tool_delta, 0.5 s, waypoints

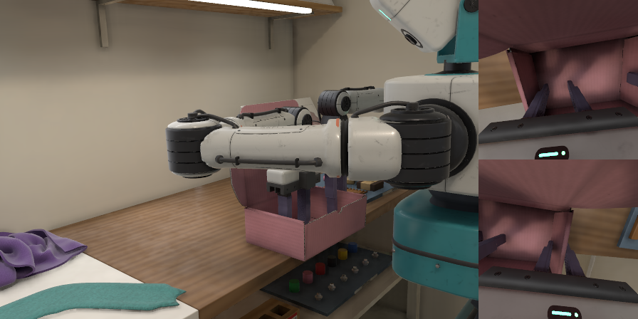R 228 341 1036, 3 100 3, 70 -4 72, 28. L 108 365 904, 0 100 1, 70 0 71, 48. Base. Camera 380, -1 20 98, 100 4 0

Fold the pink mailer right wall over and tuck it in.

R501505502498499501489 L500499513500500500500 B500500500
